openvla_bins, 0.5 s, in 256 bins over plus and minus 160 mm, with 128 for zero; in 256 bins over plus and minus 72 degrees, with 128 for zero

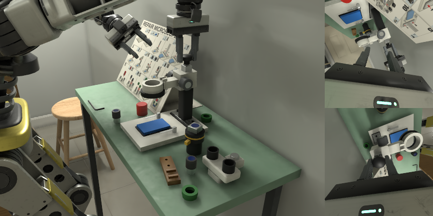R 72 -150 878, 1 89 45, -92 18 -34, 34. L -67 -193 960, 67 64 -39, 72 -69 10, 50. Base. Camera 484, -1 -90 -44

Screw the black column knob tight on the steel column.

128 128 128 128 145 136 0 128 128 128 128 128 128 115 128 128 128
